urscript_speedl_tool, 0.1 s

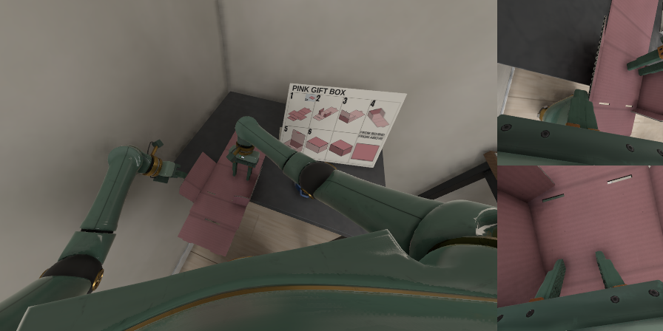R -29 593 360, -12 94 -32, -94 0 35, 50. L -243 558 332, 51 83 22, 84 -44 -31, 0. Base. Camera 1461, 0 82 57, 100 0 0

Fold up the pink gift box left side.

speedl(in_tool([0.000, 0.000, 0.000, 0.00, 0.00, 0.00]), a=5) # right
rq_move(137) # right
speedl(in_tool([0.014, 0.048, -0.006, -0.11, -0.11, -0.02]), a=5) # left
rq_move(255) # left
set_base([0.000, 0.000, 0.00])
